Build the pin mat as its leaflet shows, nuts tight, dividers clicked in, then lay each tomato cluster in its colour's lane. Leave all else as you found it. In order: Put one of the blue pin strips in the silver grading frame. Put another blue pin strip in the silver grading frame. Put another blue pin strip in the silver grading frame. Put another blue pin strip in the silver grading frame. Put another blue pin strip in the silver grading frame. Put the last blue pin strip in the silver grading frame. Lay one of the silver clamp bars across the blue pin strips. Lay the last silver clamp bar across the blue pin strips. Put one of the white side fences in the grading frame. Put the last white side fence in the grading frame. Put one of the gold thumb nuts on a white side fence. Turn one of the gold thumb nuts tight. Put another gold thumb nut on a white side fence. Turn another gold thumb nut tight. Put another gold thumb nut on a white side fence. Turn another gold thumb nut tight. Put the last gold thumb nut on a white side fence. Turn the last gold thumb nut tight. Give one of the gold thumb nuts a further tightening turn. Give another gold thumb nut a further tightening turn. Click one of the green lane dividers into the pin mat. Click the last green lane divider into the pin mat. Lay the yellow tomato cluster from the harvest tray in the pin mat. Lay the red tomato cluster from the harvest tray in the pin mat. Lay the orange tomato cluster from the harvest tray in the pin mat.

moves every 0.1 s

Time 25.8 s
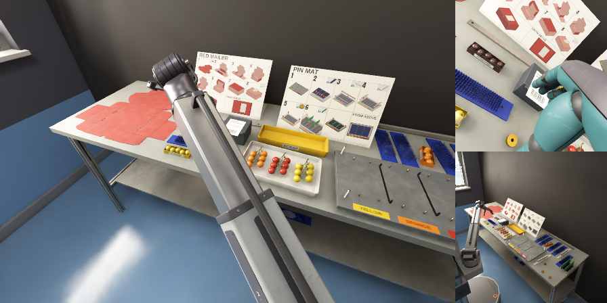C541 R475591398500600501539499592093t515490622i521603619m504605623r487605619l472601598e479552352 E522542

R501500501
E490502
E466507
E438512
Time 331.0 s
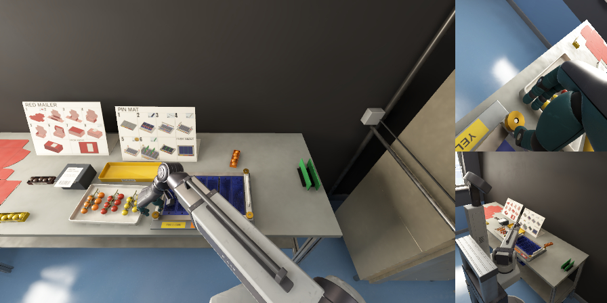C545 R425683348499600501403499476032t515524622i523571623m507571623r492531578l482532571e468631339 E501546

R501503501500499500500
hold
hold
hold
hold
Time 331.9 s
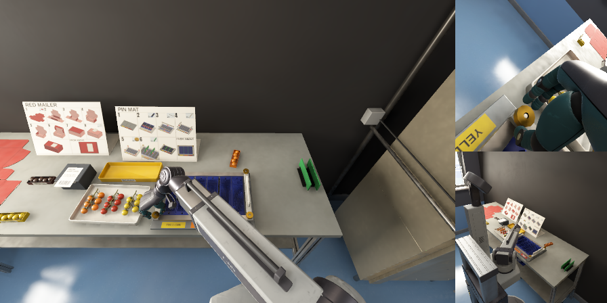C545 R425689348499600500403499476032t515524622i523571623m507571623r492531578l482532571e468635340 E501546

R501506500
hold
R501500501
hold
Rt500501500i500498500m500499500
Rt500505500i500495500m500496500
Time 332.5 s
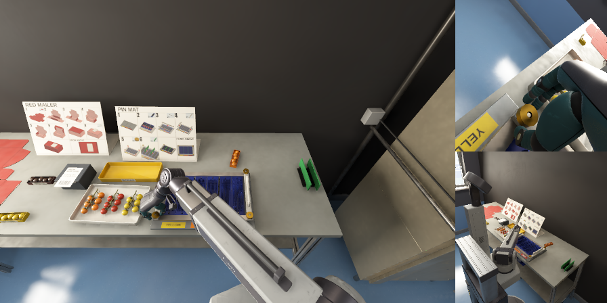C545 R425690348499600500403500476032t515524622i523571623m507571623r492531578l482532571e468637340 E501546

Ri500495500m500496500
Rt500505500i500494500m500496500
Rt501500500i500498500m499500500
Rt501513496i499493499m499494498r500499498l501500498
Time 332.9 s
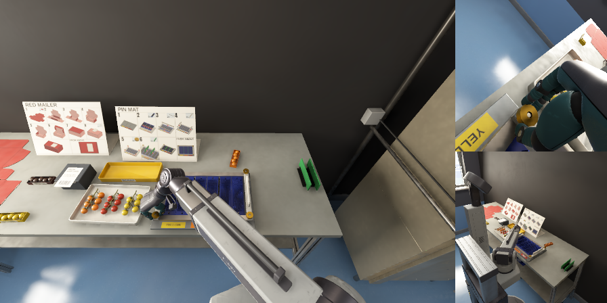C545 R425690348499600500403500476024t515527622i524566623m506567623r492531578l482532571e468637340 E501546

Rt503525490i498487496m499488495r500499496l501499496
Rt503530487i498485495m500485494l502499496
Rt503528488m500487495r500499496l502499496
Rt503528488i498484496m500486495r500499496l502500496
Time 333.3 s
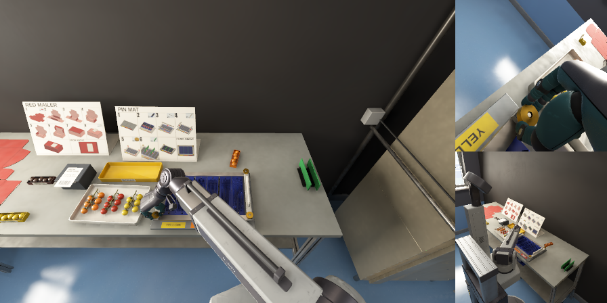C545 R425690348499600500403500476020t516530621i523564623m506566622r492530574l483531566e468637340 E501546

Rt503529487i498484496m499485494r500499496l501499496
Rr500499496l501499496
Rt502527489i498485496m499486495r500499496l501499496
Rt502525490i498487496m500488495r500499496
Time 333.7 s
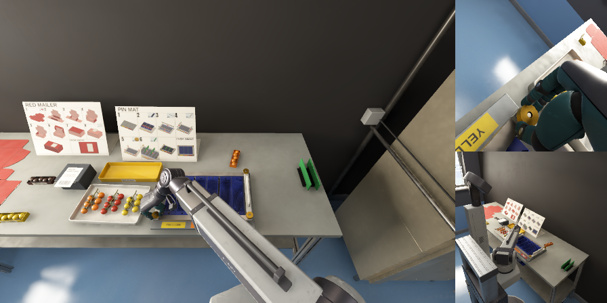C545 R425690348499600500403499476020t516530621i524564623m506565622r492529570l483530562e468637340 E501546

Rt501522491i498488497m500489496r500499496l501500497
R501499502t501520492i498490497m500490496r500499496
Rt501519494m500491497l500501499
Rt500518494i499490498m500492497r499500497l500501499
Rt500517494
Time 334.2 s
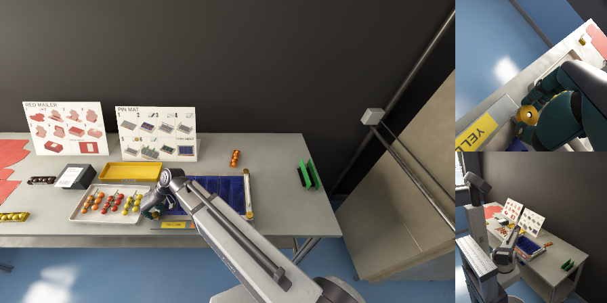C545 R425690348499600500403500476021t516529622i524564623m506566623r492528565l483531557e468637340 E501546

Ri499490498
Ri498491498r500501498
Rl501500506
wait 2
Rl502499505
hold
Rl502500504
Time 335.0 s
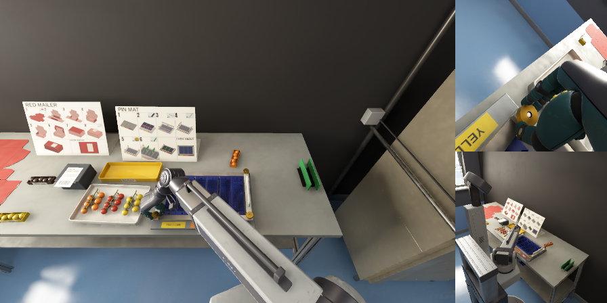C545 R425690348499600500403499476021t516529622i523565623m506566623r493529565l483529563e468637340 E501546

hold
hold
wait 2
R501499502500515500500
R501499502500530500500
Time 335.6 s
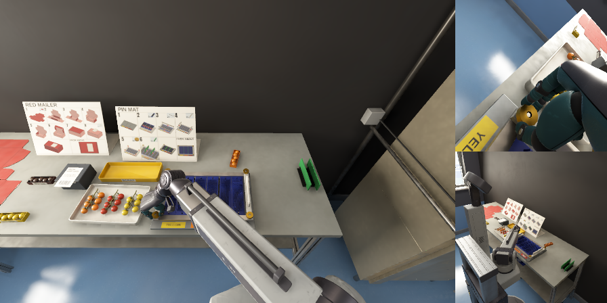C545 R425690348500600500400500491021t515530622i524565623m507566623r493529564l483529564e469637338 E501546

R501499501500536500500
R501499502500536500500
R501499502501536500500
R501499502501536500500
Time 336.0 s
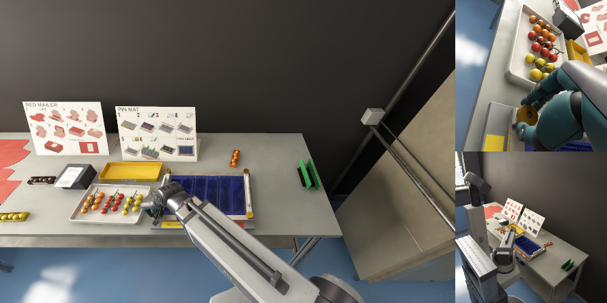C545 R425690348499600500410500544021t514530622i524564623m507567623r493529564l483529564e471636324 E501546

R502499502500536500500
R502499502500536499500
R502499502501536499500
R502499502501536499500
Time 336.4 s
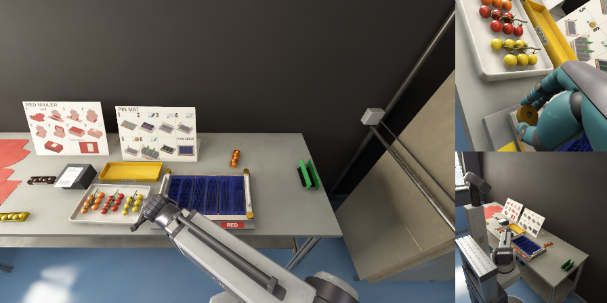C545 R425690348499600500446500584021t513530622i524564623m507567623r493529564l483529564e465636314 E501546

R502499502501537499500
R503499502500537499500
R503499502500537499500
R503499502500534499500
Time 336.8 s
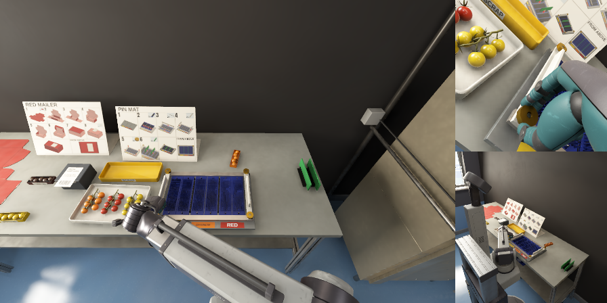C545 R425690348498600500497500600021t512529622i524564623m507567623r493529564l483529564e454636308 E501546

R503499501500521499500l501499504
hold
Rt506518494l501499504
R504499501499501499500i498493499l502500504
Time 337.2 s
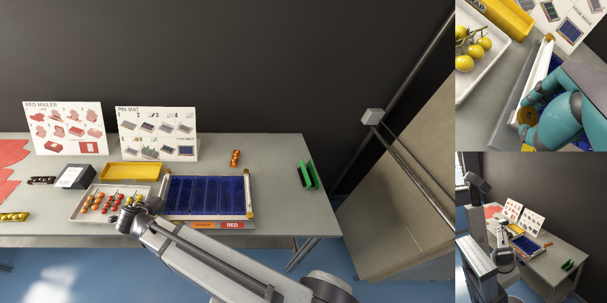C545 R425690348499600501509499600021t511529621i524563623m507567623r492529563l482528569e449636308 E501546

R504499501499504499500
R504499501499516499500t507518494
R503500501499530499500
R503499501499536499500
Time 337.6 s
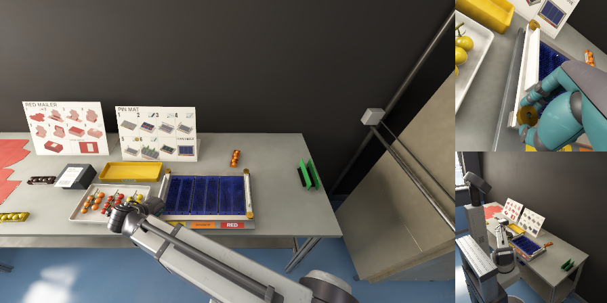C545 R425690348499600500538500592020t510529621i524564623m506565622r492529563l483528571e443637309 E501546

R503499500499535499500
R501499500499522499500
hold
R501499501499502499500
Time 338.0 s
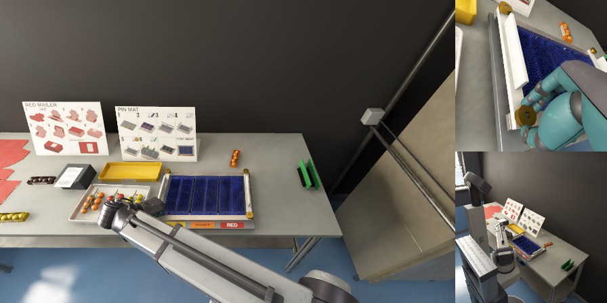C545 R425690348499600500561500579019t508530621i524564623m506564622r492529563l483528571e434637312 E501546

hold
R501499500499502500500
R501499500499513500500
R500499501500524500500
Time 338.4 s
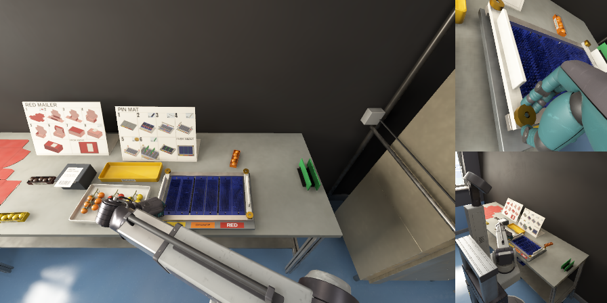C545 R425690348499600500571500571019t507530621i524564623m506564622r492529563l483528571e432637313 E501546

R500499501500529500500
R501499501499529500500
R501499501499518500500
hold
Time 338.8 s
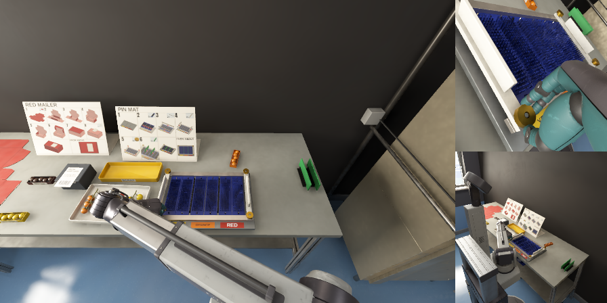C545 R425690348499600500589500545017t505532620i524564623m506562621r492529563l483528571e425637320 E501546

R500499502500502500500
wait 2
Rt509512497i499494499m500497499l501500500
Rt503504500i500498500m500499500
R499499502499501500500t500499500i500501500m500501500l501500500
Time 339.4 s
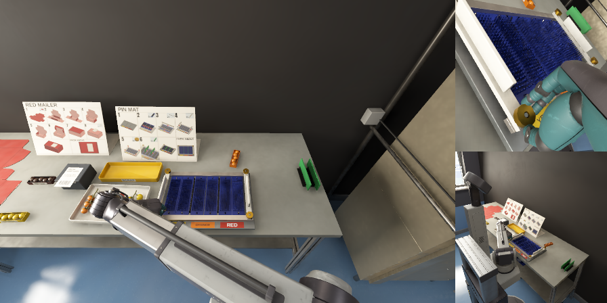C545 R425690348500600501590500544017t505531621i523565623m506562621r492529563l483528571e424637320 E501546

Rl501500500
R500499502t501499500i500501500m500501500l501500500
Rt502499500l500501500
Rt502497500i500503500m500502500l500501500
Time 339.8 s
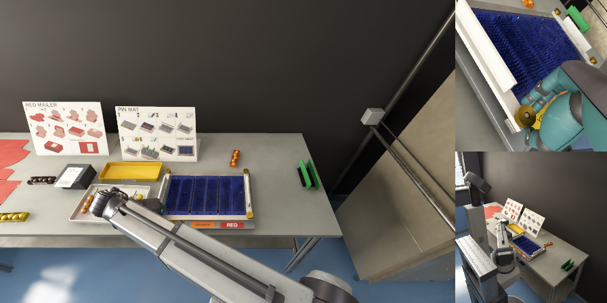C545 R425690348500600500590500543022t504529621i524567623m506565622r492529563l482528572e424637321 E501546

Rt505495500i500509500m500506500r500500503
Rt509495501i500505499m500508500r500499506l501501500
Rt509497501i500501499r499501509l501501500
R501497501t507502501i500492499m500500501r499503512l500504499
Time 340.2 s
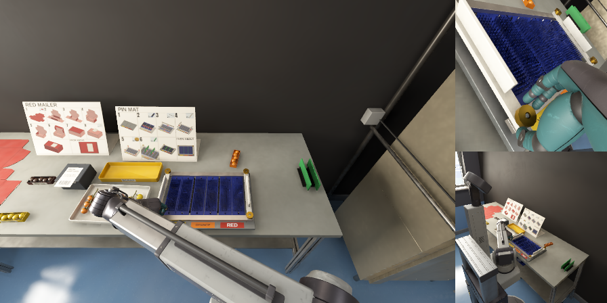C545 R425690348500600500590500543033t513524622i524571623m506572622r492529569l482529572e424637321 E501546

R501487501t503505501i500496500m500497501r499503510
R503476502500499500500i500497500
R509475508500493500500t500504500i500498500m500495500
R516481515500486500500t500504499i500499500m500498500
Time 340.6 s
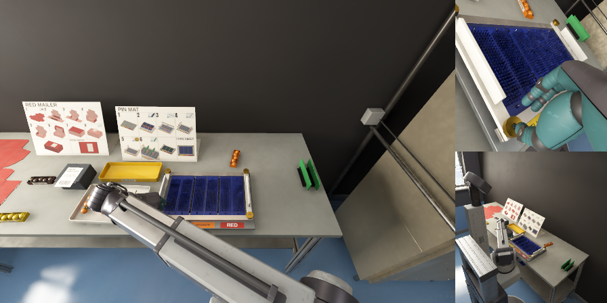C545 R428681350500600500587500550023t515529622i524566623m506567623r491532578l481532571e426630321 E501546

R519489518500483500500t501513496i499494499m500493498r500499497l502500497
R520495519500483500500t500501500i500499500m500498500r500499500l501500500
R520499519500482500500t500504499i500498500m500497499r500500499l501500500
R520500519501482500500t499494502i501502501m500501501r500500501l500500502
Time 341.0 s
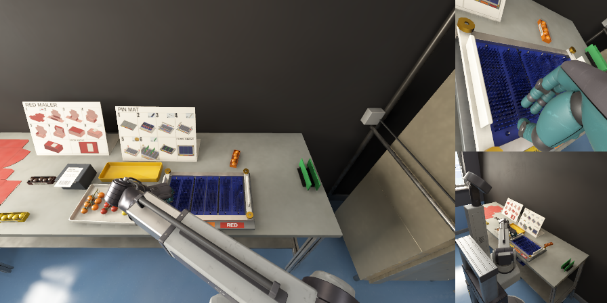C545 R436679358500600499570500572014t515535621i523564623m506564622r491531577l482532570e439627322 E501546

R520500519501482501500
R520500520500482501500i500501500
R520500520500482500500
R520500519501482500500
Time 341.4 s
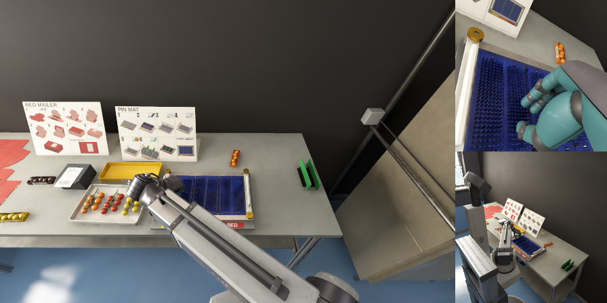C545 R444679366500600499548501588019t515531622i524565623m506565623r491531578l481532571e452627325 E501546

R520500519501482500500
R520500519500482500500
R521500518500482501500
R521500517501482501500
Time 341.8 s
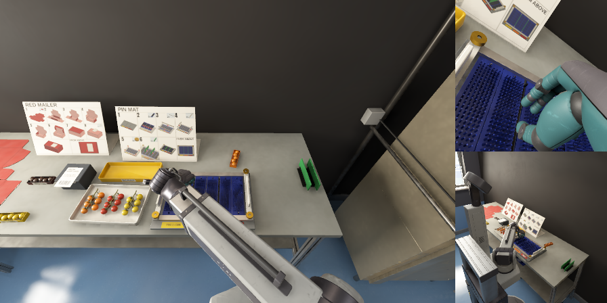C545 R453679374500600500522500598019t514531622i524565623m506565623r491531578l481532571e467627328 E501546

R521500517501482501500
R521500517500482500500
R522500516500483500500
R522500516500483501500
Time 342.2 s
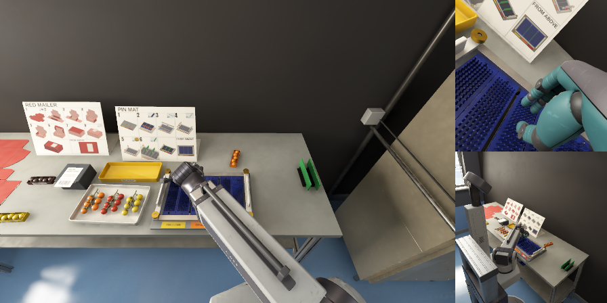C545 R462679381500600500494500600019t515531622i524565623m506565623r491531578l481532571e481627333 E501546

R522500516500482501500
R523500515500482500500
R523500514500482500500
R523500514500482500500
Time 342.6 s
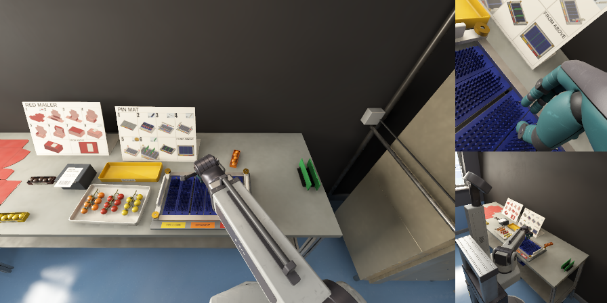C545 R470679386500600500470500596019t515531622i524565623m506565623r491531578l481532571e495627339 E501546

R524500514500482500500
R524500513500482501500
R525500512500482501500
R525500512500483500500
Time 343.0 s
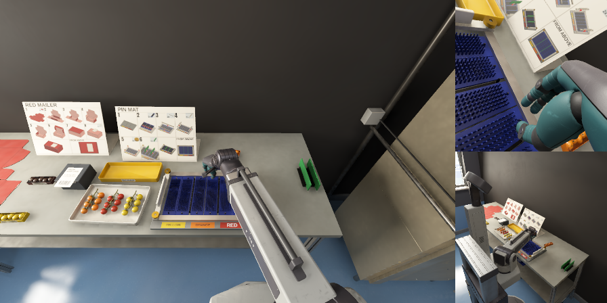C545 R480679392500600500446500584019t515531622i524565623m506565623r491531578l481532571e508627347 E501546

R525500511500482500500
R525500511500482500500
R526500510500482500500
R526500510500482500500
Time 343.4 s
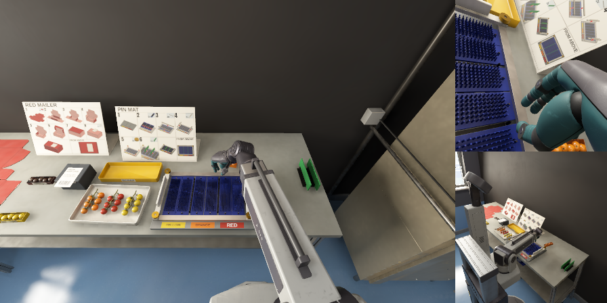C545 R493679396500600500423500563019t515531622i524565623m506565623r491531578l481532571e520627356 E501546

R526500510500482500500
R526500510500482500500
R526500509500482500500
R526500509500482500500
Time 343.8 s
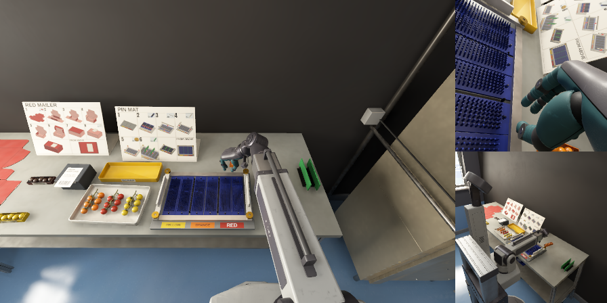C545 R504679400500600501408499540019t515531622i524565623m506565623r491531578l481532571e532628366 E501546

R526500510499482500500
R526501510499483500500
R525501509500483500500
R524500508500483500500
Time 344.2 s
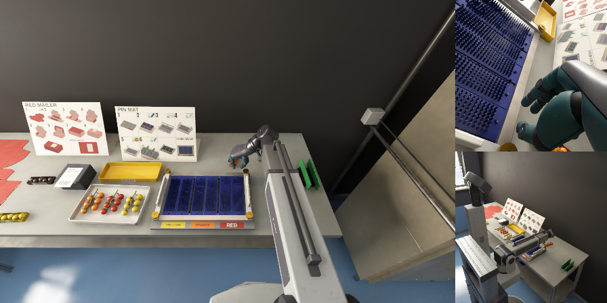C545 R515679404499600501401499514019t515531622i524565623m506565623r491531578l481532571e542628377 E501546

R520500507499486499500
R514500506499491499500
R507500503499496500500
R502500501500499500500
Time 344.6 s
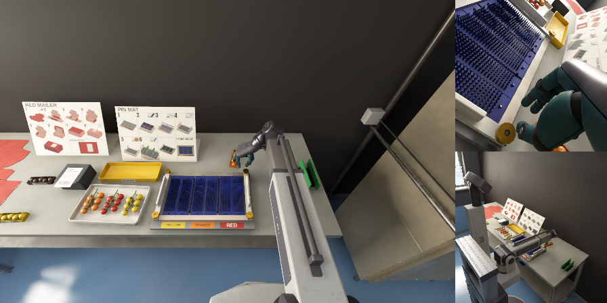C545 R519679405499600500400499502019t515531622i524565623m506565623r491531578l481532571e547628384 E501546

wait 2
R501500501
hold
R501501500
hold
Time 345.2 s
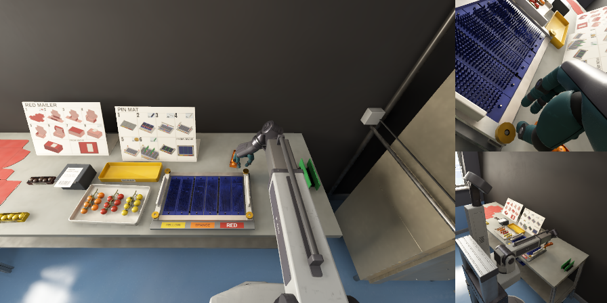C545 R519679405500600500400500502019t515531622i524565623m506565623r491531578l481532571e547628384 E501546

hold
hold
B501498500
B501491500
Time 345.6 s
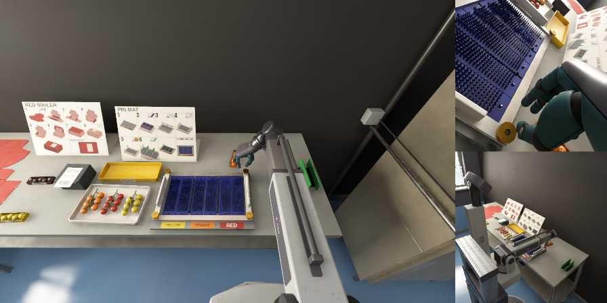C545 R520679405500600500400500502019t515531622i524565623m506565623r491531578l481532571e547628384 E501546

B501481500
B502471500
B503462500
B504454500
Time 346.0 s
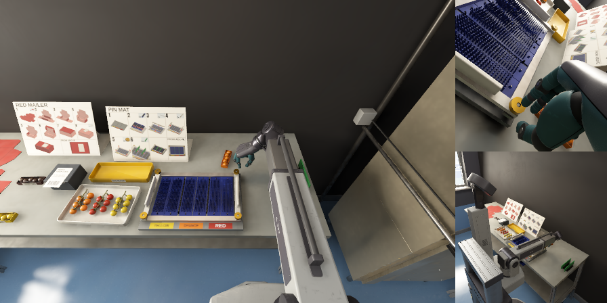C545 R520679405500600500400500502019t515531622i524565623m506565623r491531578l481532571e545628383 E501546

B504446499
B504441499
B505437500
B505434500
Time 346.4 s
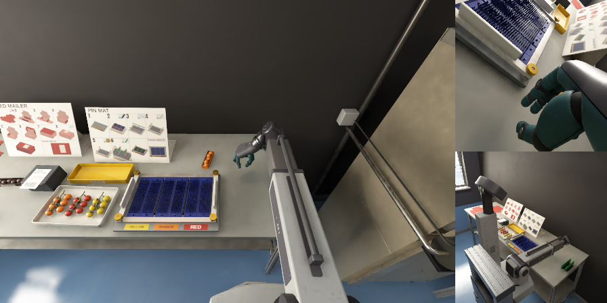C545 R520679405500600500400500502019t514531622i524565623m506565623r491531578l481532571e544628383 E501546

B505433500
B505433500
B505436499
B504440499
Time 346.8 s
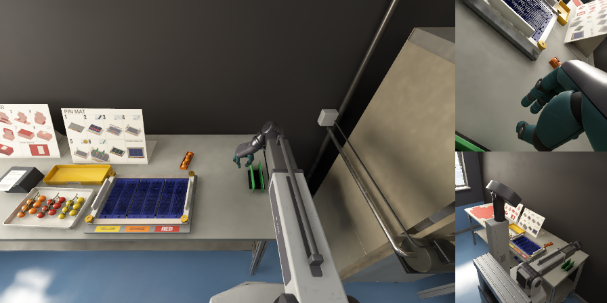C545 R519679405500600500400500502019t515531622i524565623m506565623r491531578l481532571e546628383 E501546

B504445500
B504452500
B503460500
B502468500
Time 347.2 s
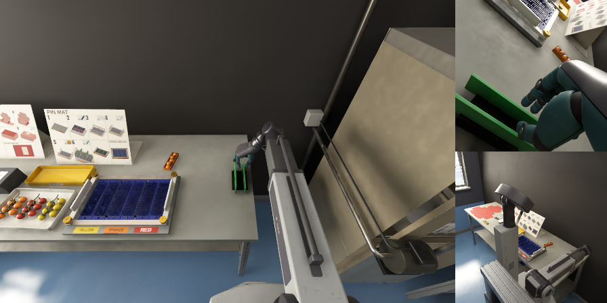C545 R519679405500600500400500502019t514531622i524565623m506565623r491531578l481532571e546628383 E501546

B501478500
B501488500
hold
hold
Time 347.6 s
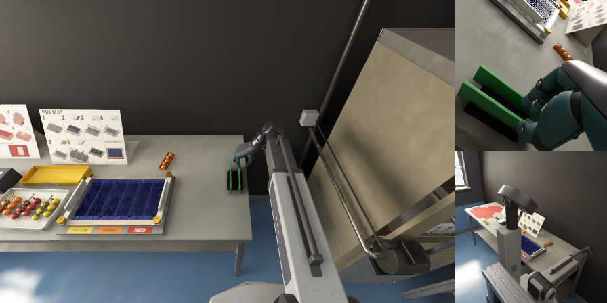C545 R519679405500600500400500502019t515531622i524565623m506565623r491531578l481532571e546628383 E501546

hold
hold
hold
R496507497
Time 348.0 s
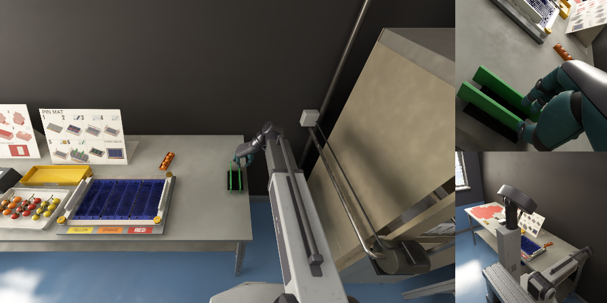C545 R519679405500600500400500502019t515531622i524565623m506565623r491531578l481532571e547628383 E501546

R492514493500499500500
R493518493
R495520496500499500500
R497520498
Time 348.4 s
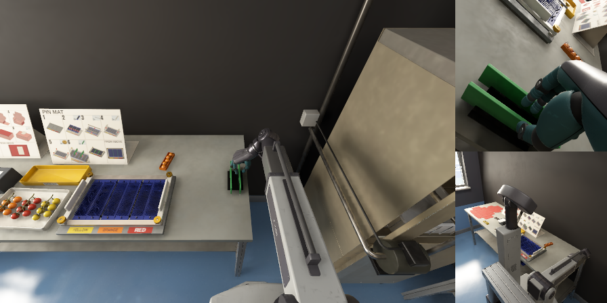C545 R516688402500600500400500500019t514531622i524565623m506565623r491531578l481532571e544634381 E501546

R499518499
R500517500
R501514500
R501508500
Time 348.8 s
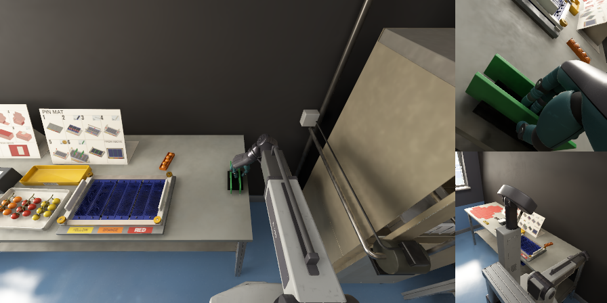C545 R516695402500600500400500500019t515531622i524565623m506565623r491531578l481532571e544641381 E501546

hold
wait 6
Rt500504500i500497500m500496500
Rt500506500i500496500m500495500
Ri500495500m500495500
